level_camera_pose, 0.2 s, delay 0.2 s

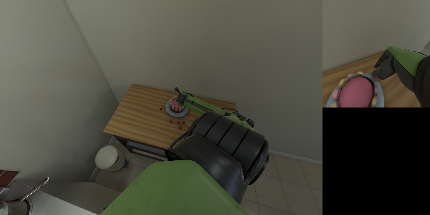R 205 663 549, -8 91 40, 92 -9 38, 1, tips 15 36 125, 16 59 126, 7 44 68, -10 41 60. Base. Camera 1689, 0 82 58, 100 0 0
R551666387492591540592491538001t500500500i500500500m500500500r500500500 B500500500

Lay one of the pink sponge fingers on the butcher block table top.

R558678366514599503582487555000t501505499i501495498r499500499
